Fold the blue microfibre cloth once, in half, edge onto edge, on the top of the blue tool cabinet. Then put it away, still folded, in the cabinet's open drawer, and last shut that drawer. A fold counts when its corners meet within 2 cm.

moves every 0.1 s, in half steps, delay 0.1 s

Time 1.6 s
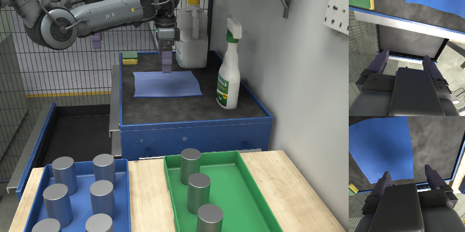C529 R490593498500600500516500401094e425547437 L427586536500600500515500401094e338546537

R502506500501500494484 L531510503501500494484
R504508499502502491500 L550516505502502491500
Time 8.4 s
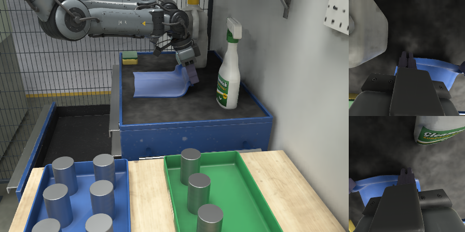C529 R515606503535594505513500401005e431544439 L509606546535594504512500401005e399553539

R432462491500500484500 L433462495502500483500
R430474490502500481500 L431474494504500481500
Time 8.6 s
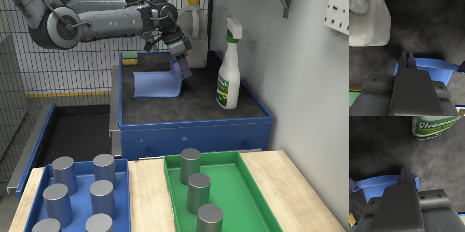C529 R508601502540592505513500401005e428548432 L502601546540592505512500401005e390555539

R430488490502500481500 L429488494504500481500
R430508490502500483500 L430506492502500483500
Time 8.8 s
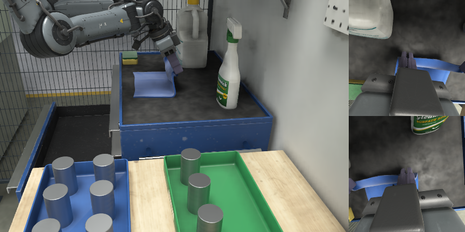C529 R500597501546589506513500401005e427549424 L494598545546588506512500401005e378555539

R432522489502500483500 L431522494502498483500
R432528489500500484500 L433528493502500483500
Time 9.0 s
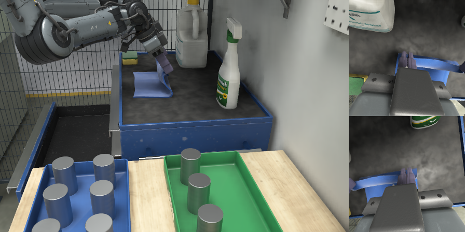C529 R492598500552585507513500401005e428550417 L486598544552585506512500401005e367555541

R436528490500500484500 L437528494502500483500
R455520494501500487500 L454522496501500487500
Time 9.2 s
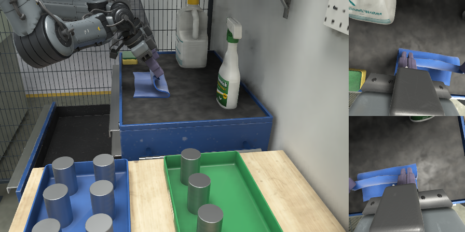C529 R484601499557582508513500401005e430549413 L479601543557582507512500401006e357553542

R474514494501500494500 L470514497502500491500
R489506496 L487506499
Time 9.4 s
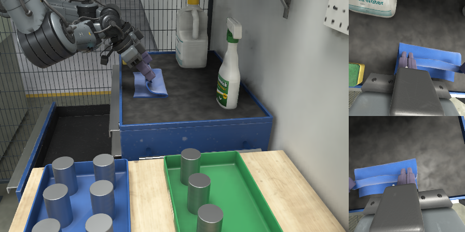C529 R479603498561578508514500401005e432548412 L473604542562579507512500401006e350551543

L496502501
R500500500
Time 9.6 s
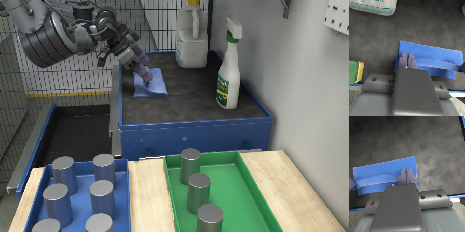C529 R477604498562578509514500401005e432548412 L471605542563577508512500401006e347550543

hold
R500502500500500498500
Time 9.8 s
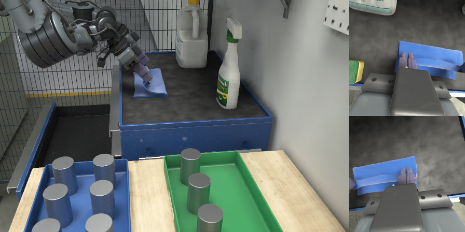C529 R477604498562578509514500401005e432548412 L472605542563577508512500401006e347550543

R500502500501502494500 L498502500501500496500
R498504500502502489500e518492508 L498504500502500489500
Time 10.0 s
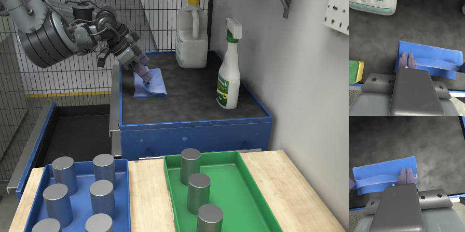C529 R477604498562578509514500401005e432548412 L471605542563577508512500401006e347550543

R496508499502500481500 L496508501502500481500
R493510497502500473500 L496508501504500474500
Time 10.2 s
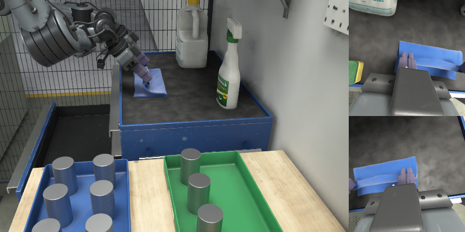C529 R477604498565575509513500401005e433547413 L471605542566575508512500401005e346549543

R492510500503502470500 L490508502505500470500
R492510500503502469500 L490508502505500468500
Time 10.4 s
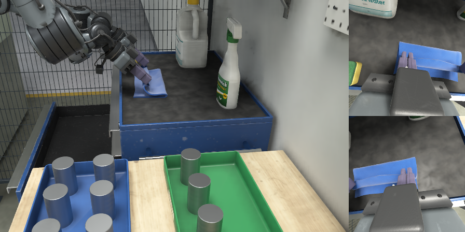C529 R476606498573568510513500401005e435546416 L471606542573568509512500401005e343548543

R494508501504500466500e461514536 L492508502504500466500
R492508500504500466500e426528526 L492510502504500466500
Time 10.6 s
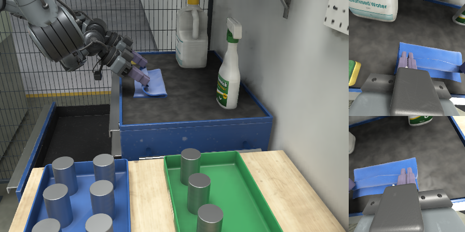C529 R476607498580559510513500401005e433547420 L470607542580559510512500401005e340547543

R489510498503502469500e412530521 L490508500503500469500
R489510496501502471500e421522523 L490506500504500472500
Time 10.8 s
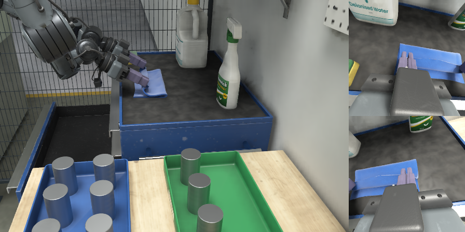C529 R475607498587548511513500401005e426550423 L469608542587548511512500401005e339546542

R493504497501500477500e445512521 L494504501503500479500
R496504499501500485540 L496504501503500485540
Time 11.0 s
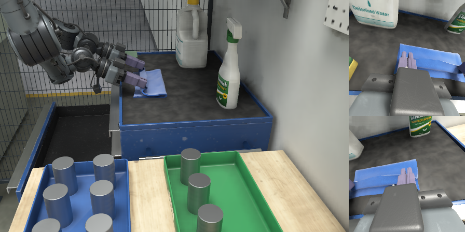C529 R474608498592537511512500401005e418552425 L468608542592538511512500401005e338546542

R498504499501500494540e479504507 L496502501501500494540
R497502497501500498540e483504496 L499500502500498498540
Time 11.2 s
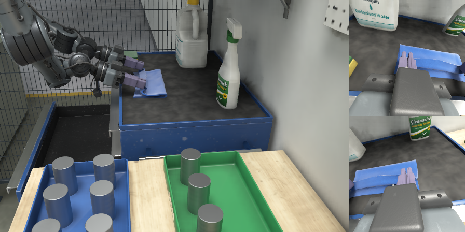C529 R473609498594532511512499401005e414553427 L467609542594532511512500401005e338546542

R498500492500500500540e488504491 L497500507500498500538
R498500490500500500540e491504488 L498500509
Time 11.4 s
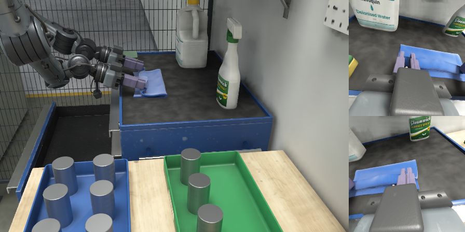C529 R473609497594531511512500401006e412553426 L467609543594531512512500401024e338546542

R499500486500500500526e492504483 L495500514
R496498484500500502500e493504479 L493498514
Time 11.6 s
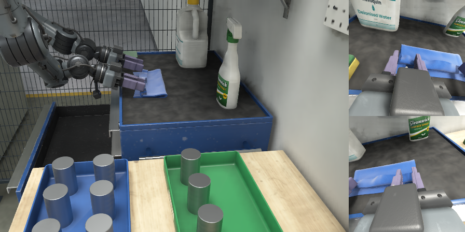C529 R473609496594531511512500401035e411554425 L467609544594532512513500401045e338545542

R495492489499500506500e493502479 L494492508499502504500
R493488496498500509500e493502479 L492488502498502511500
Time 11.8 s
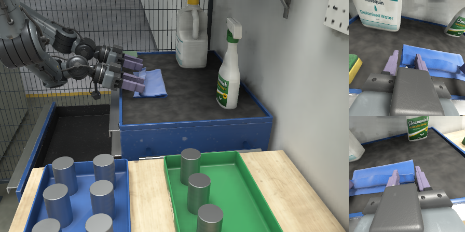C529 R473609495594531511512500401047e410554423 L466609545594532512513500401048e337545543

R490480500498500517500e490504476 L490480500498500519500
R487476499498500525500e487504470 L489476498498498525500
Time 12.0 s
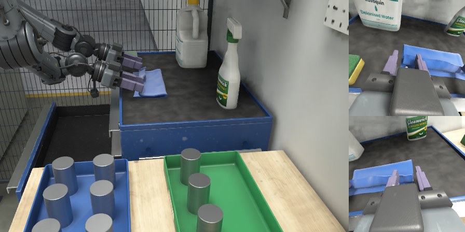C529 R472607494593535511512499401047e410554420 L465607546593535511512500401048e336544544

R493476497497502530500e484504475 L494476499497500530500
R502480500495500532500e480504486 L500480500497500531497
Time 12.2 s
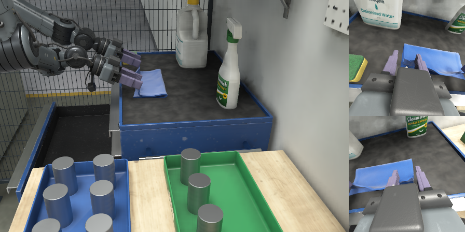C529 R470605494589544511512500401047e408555417 L464605545589544511512500401048e333543545

R505484503497500531500e479502497 L505484503497500531500
R506486501497500531497e479502507 L506486501495500532496
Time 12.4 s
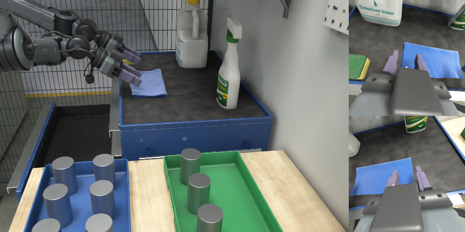C529 R470602494583555510512499401047e406555415 L464602546583555510512500401048e333542546

R507486503495500532500e479502517 L506486501496500534500
R506486501496500534496e480500529 L506486501496500534500
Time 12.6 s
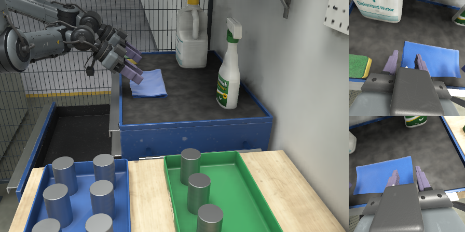C529 R471601494576564509512500401047e404555416 L464601546576564509512500401048e335544547

R506486501496500534500e482498539 L506486501496500534500
R504486501497500530500e492496545 L506488501495500532500
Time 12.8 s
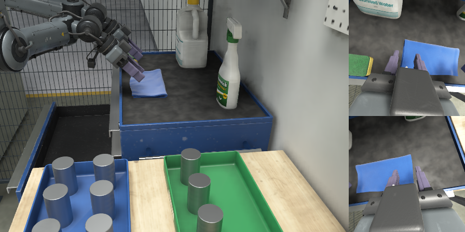C529 R472599494567574508512499401043e401555419 L465599546567574508512500401044e339545547

R500490502498500519500e527496518 L504492501498500519500
Re564496485 L500498500499500506500
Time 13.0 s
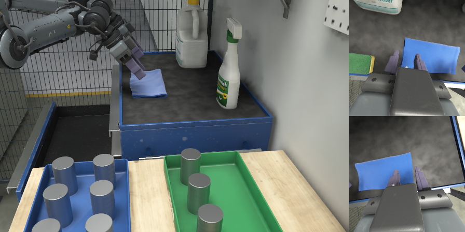C529 R472598494558581507512500401043e400555423 L466598546558582507512500401044e344548547

Re578492472
R502502500e578488474
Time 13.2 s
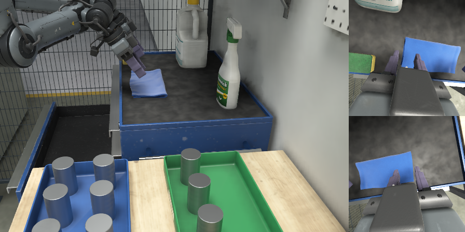C529 R472597494556583507512500401043e407555422 L466597546555583507512500401044e345548547

Re577482476
Re573480479
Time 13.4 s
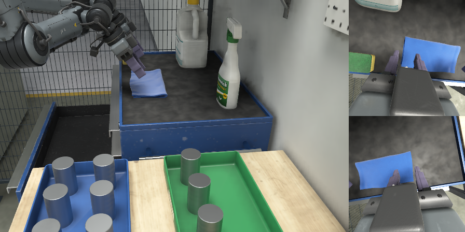C529 R472597494556583507512500401043e415553419 L466597546555583507512500401044e345548547

Re569478480
Re561476480
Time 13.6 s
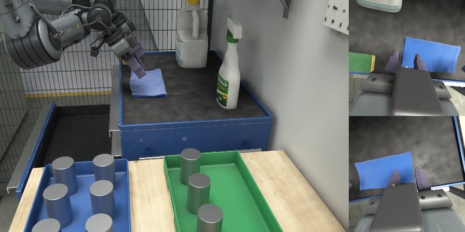C529 R472597494556583506512500401043e424551416 L466597546555583507512500401044e345548547

R500500500500500502500e546478479 L500498500500500502497
R500494500499500515500e518490481 L502494500499500513497
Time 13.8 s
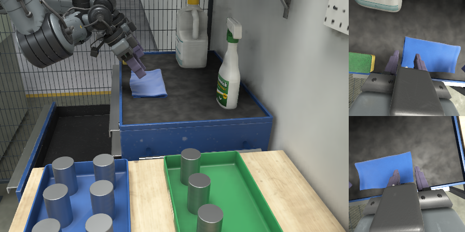C529 R472597494556583506512500401043e431548414 L466597546555583507512500401044e345548547

R502486500496500528497 L504488501496500526500
R506484499497500531500 L506484501495500532500
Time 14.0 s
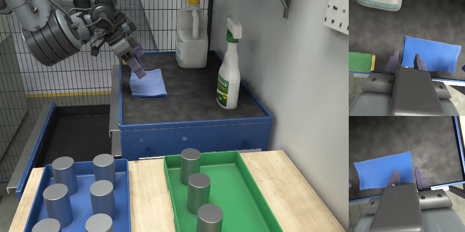C529 R472597494552585506512500401043e434547412 L466597546552585506512500401044e347549546

R504486501497500530500 L504486499497500531500
R500490500497500523500 L502488500498500525500
